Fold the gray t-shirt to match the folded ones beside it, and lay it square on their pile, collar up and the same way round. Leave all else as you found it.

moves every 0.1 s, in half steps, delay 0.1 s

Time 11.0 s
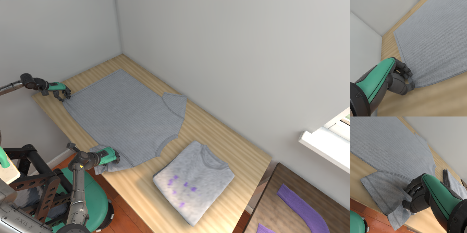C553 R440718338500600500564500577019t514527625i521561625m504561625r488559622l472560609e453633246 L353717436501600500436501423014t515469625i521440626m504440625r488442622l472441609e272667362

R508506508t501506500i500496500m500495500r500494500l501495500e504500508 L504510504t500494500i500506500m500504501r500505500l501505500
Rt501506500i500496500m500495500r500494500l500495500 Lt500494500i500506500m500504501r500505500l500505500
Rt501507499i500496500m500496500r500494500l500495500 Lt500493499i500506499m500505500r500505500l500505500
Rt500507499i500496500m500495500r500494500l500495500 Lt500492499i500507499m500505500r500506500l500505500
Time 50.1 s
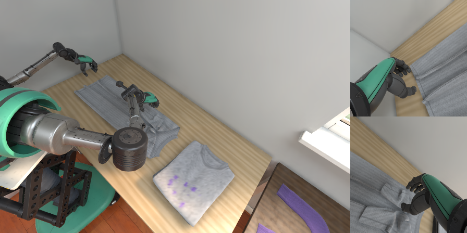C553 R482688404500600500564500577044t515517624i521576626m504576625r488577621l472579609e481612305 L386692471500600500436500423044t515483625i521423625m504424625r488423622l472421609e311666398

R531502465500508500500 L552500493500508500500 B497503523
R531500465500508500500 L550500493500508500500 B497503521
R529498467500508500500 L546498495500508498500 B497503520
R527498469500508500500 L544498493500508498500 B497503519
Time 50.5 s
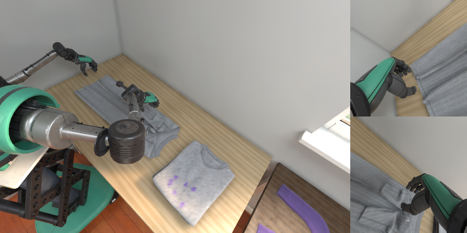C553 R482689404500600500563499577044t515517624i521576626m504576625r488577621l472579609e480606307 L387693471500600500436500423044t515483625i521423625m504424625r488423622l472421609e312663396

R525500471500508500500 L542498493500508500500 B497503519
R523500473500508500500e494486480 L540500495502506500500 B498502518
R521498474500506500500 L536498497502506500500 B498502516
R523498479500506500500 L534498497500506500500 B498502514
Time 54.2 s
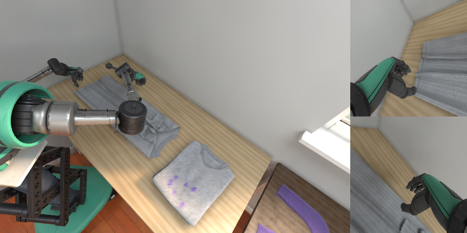C553 R455690449500600500533500594046t515516624i521577626m504577625r488577621l472580609e475630345 L371703455501600499508499400046t515484625i521423625m504423625r488422622l472420609e305671380

R428504568500478500500 L488530492498478500500
R424506566502476500500e464526567 L490526494498480500500
R420508564502474500500 L492524494498482500500e504498500
R420510564502474500500 L494520496498484500500e500494506
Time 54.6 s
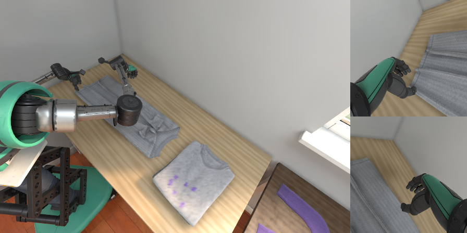C553 R442691461500600499519501598046t515516624i521577626m504577625r488577621l472580609e467636359 L369708454501600498522498402046t515484625i521423625m504423625r488422622l472420609e306672378

R419514562502474500500 L494516498498488502500e498494510
R421518560502476500500 L494514498498492500500e498496508
R427520556502478500500 L496510500498494500500e500498504
R431520552502478500500 L498506500500494500500e504498502
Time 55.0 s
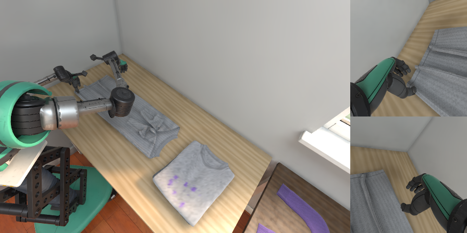C553 R426694474500600499501501600046t515516624i521577626m504577625r488577621l472580609e456640372 L368712453501600497529496405046t515484625i521423625m504423625r488422622l472420609e306671379

R437524545500480500500 L500504500500496500500
R443520541502484500500
R449522535502488500500
R455522529502490500500
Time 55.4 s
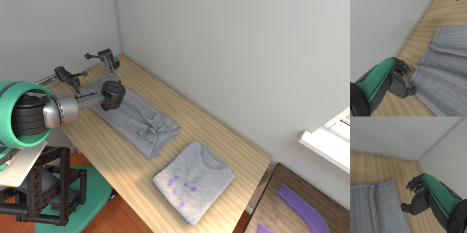C553 R412699484500600500487500599046t515516624i521577626m504577625r488577621l472580609e445642381 L368712453501600496532496405046t515484625i521423625m504423625r488422622l472420609e306671379

R461524523500492500500
R468528519498494500500
R472530515498494498500 L500500498
R476528513498496498500
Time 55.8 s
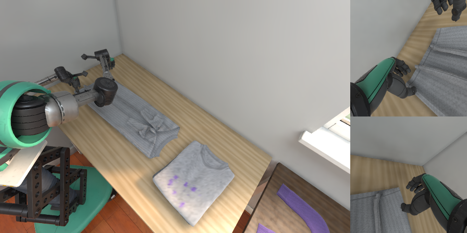C553 R405705488500600498482502598046t515516624i521577626m504577625r488577621l472580609e436643386 L368712453501600497532496405046t515484625i521423625m504423625r488422622l472420609e306671379

R480526510498496500500
R484524508
R486520506500498500500
R488516506500498498500
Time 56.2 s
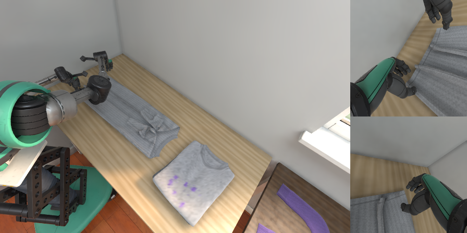C553 R401709490500600497480503598046t515516624i521577626m504577625r488577621l472580609e430644388 L368713453501600496532496405046t515484625i521423625m504423625r488422622l472420609e306671379

R490514504
R490512504498500500500
hold
R498502502
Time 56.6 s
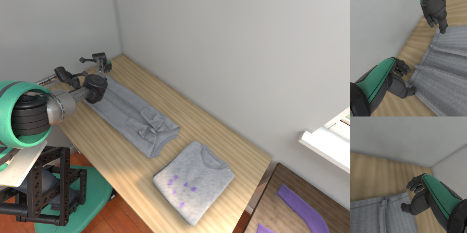C553 R399712491501600496479504598046t515516624i521577626m504577625r488577621l472580609e426644390 L368713453501600496532496405046t515484625i521423625m504423625r488422622l472420609e306671379

hold
hold
R500500498 L500500498
R502502496 L502502496
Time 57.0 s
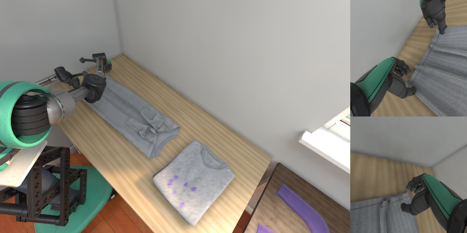C553 R399713491501600496479504598046t515516624i521577626m504577625r488577621l472580609e426644390 L368713453501600496532496405046t515484625i521423625m504423625r488422622l472420609e306671379

R502508490 L504506494
R502512488 L506510494
R502518490 L506514494
R500520496 L504516496
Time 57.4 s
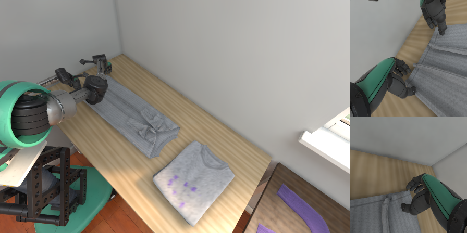C553 R400715489501600496479504598046t515516624i521577626m504577625r488577621l472580609e427646388 L369715452501600496532496405046t515484625i521423625m504423625r488422622l472420609e307671378

R500520498 L500516498
R498518500 L500516500
R500514500 L500512500
R500510500 L500508500
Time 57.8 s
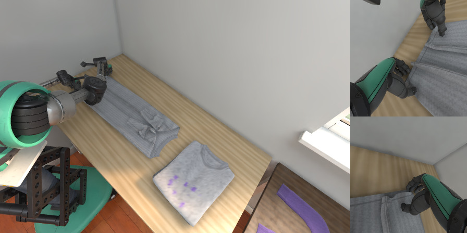C553 R400719489501600496479504598046t515516624i521577626m504577625r488577621l472580609e425647389 L369717452501600497532496405046t514484624i521423625m504423625r488422622l472420609e307672378

hold
Lt501499500i501499500
L500508500
hold
Rm500500501
Rt500503501i500497500m500498501r500497500l501496500 Lt501497500i500502500m500503500r500503500l500503500
R502508498t500505500i500495500m500496500r500495500l501494500 L500510496t501495500i500505500m500505500r500505500l500505500
R504512496i500494500m500495500 L502510494r500505500
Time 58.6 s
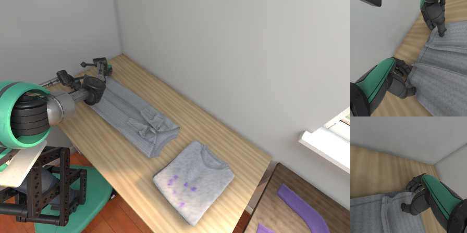C553 R400719489501600496479504598043t515517625i521575626m504576625r488575621l473576609e425647389 L369717452502600497532496405044t514483624i521424625m504425625r488425622l472423609e307672378

R504514494t500506500i500494500m500495500r500495500l500495500 L502510492t501495500i500505500m500505500r500506500l500505500
R504512494i500494500m500495500r500495500l500495500 L502510494t501496500i500505500m500505500r500506500l500505500
R506512494i500494500m500495500r500495500l500495500 L502510494t501496500i500505500m500505500r500506500l500505500
R508512494t500505500i500494500m500495500r500495500l500495500 L502510494t501497500i500505500m500505500r500506500l500505500
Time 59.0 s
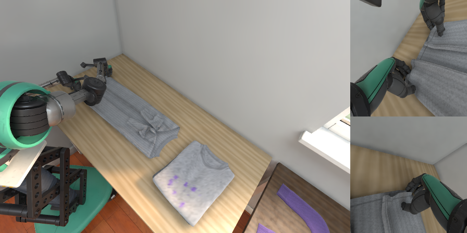C553 R400719488501600496479504598032t515521625i521567626m504569625r488569621l473570609e426647388 L369717450502600496532496405032t514478624i521430625m504431625r488432622l472429609e307672377

R506512492t500506500i500494500m500495500r500495500l500495500 L502510494t501497500i500505500m500505500r500506500l500505500
R506512492i500494500m500495500r500495500l500495500 L502510494t501497500i500505500m500505500r500506500l500505500
R506512494t499505500i500494500m500495500r500495500l500495500 L502510494i500505500m500505500r500506500l500505500
R508514494t500505500i500494500m500495500r500495500l500495500 L502510492t501498501i500505500m500505500r500506500l500506500
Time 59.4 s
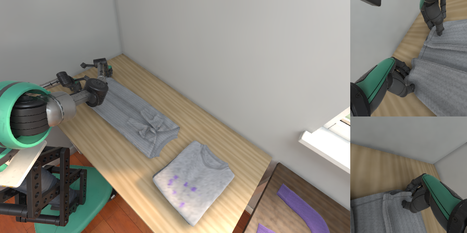C553 R400719486501600496479504598022t516526625i521561626m504564625r488564621l473565609e429648387 L370717449502600497532496405023t514474624i521434625m504436625r488438622l472434609e307673377

R508514494t499505500i500493500m500495500r500495500l500495500 L502510492t501498501i500506500m500505500r500506500l500506500e496500502
R508514494t499505500i500493500m500495500r500495500l500495500 L504510492t501498501i500506500m500505500r500506500l501506500e494496506
R508514494t499505500i500493499m500495500r500495500l500495500 L504510494t500498501i500506500m500505500r500506499l501506500e492496508
R508514494t499506500i500492498m500495500r500495500l500495500 L502512494t501498501i499507500m500505500r500506499l500506500e494498506
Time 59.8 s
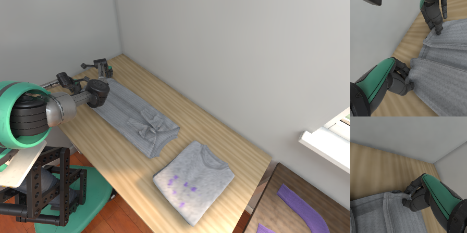C553 R401719485500600496479504598010t517531625i521553626m504558626r488557622l472558609e430648386 L371717447502600497532497405012t514468624i522440626m504443626r488446622l473442609e306672378

Rt498506500i500493498m500495500r500495500l500495500 Lt501497501i499507500m500506500r500506500l500505500e494500502
Rt498501500m500494500r500495500l500495500 Lt501497501i500509499m500506500r500505500l500505500
R506514498m500494500r500495500l500495500 L500512498t501496500i500510498m500507499l500505500
Rm500494499r500495500l500495500 Lt501494500i500506499m500508499
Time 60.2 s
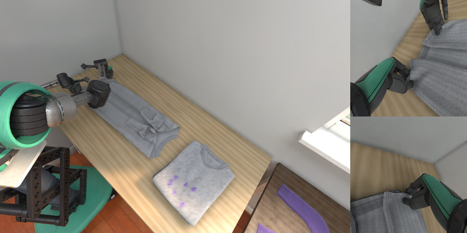C553 R401718485500600496479504598004t517533625i522550625m504553626r488552622l472553609e431648385 L371717447502600497532497405005t514466625i521444627m503446627r487452622l472448610e306672378

Rt499508498i499497499m500498498r500496500 Lt501492498i499509497m501505498
Rt500520494i498491497m500496497 Lt502479493i498515495m501508496
Rt501530488i498485493m500494496 Lt504467486i498521491m502512493
Rt502533485i498483492m501492496 Lt504465484i498522490m501513493
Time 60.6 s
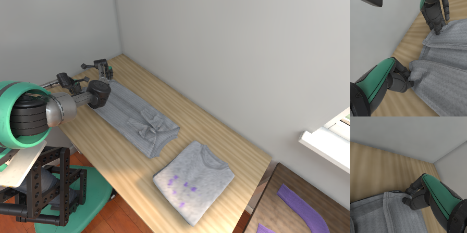C553 R401719485500600496479504598000t516535625i520550626m504550625r487547622l472548609e431649385 L371717447502600497532497405002t514464625i521447626m504448627r487453622l472451609e306672378

Ri499482491 Li498522490
hold
hold
Rt502531486 Lm504512494
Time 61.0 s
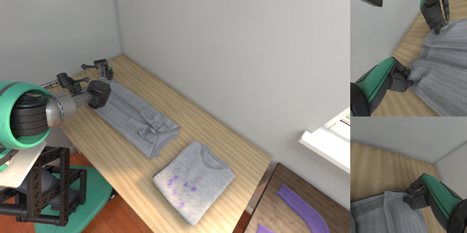C553 R401719485500600496479504598000t517536624i521551626m505550625r487547622l472548609e431649385 L371717447502600497532497405001t514463625i522447627m501448627r487453622l472451609e306672378

hold
hold
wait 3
Lm500513493
hold
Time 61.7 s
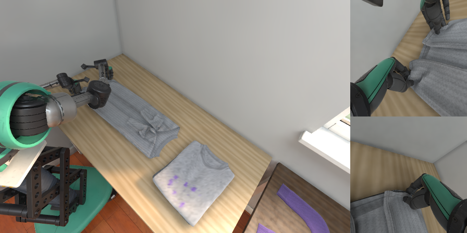C553 R401719485500600496479504598000t517537624i521551626m505550625r488547622l472548609e431649385 L371717447502600497532497405001t515463625i522447627m505448627r487453622l472451609e306672378

R504504502 L500506500
R506494500502498500500 L500496500500500502500m504512494
R506484500504498500500 L502488500502502502500
R506478498506500500500e526490495 L502478498504502502500
